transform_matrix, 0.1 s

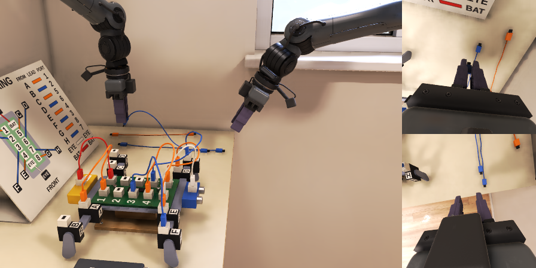R 386 55 114, 0 50 -87, 100 0 0, 32. L 423 396 104, 0 -3 -100, 100 1 0, 13. Base. Camera -631 37 504, 92 11 -38, 12 -99 0
right matrix: 0.001 1.000 0.002 0.386 0.867 -0.002 0.499 0.055 0.499 0.001 -0.867 0.114; gripper: 0.032
left matrix: -0.006 1.000 0.001 0.423 1.000 0.006 -0.025 0.396 -0.025 0.001 -1.000 0.104; gripper: 0.013
base: 0.000 0.000 0.000

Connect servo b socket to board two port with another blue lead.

right matrix: 0.001 1.000 0.002 0.386 0.867 -0.002 0.499 0.055 0.499 0.002 -0.867 0.114
left matrix: -0.006 1.000 0.003 0.421 0.994 0.006 -0.113 0.384 -0.113 0.002 -0.994 0.110; gripper: 0.000
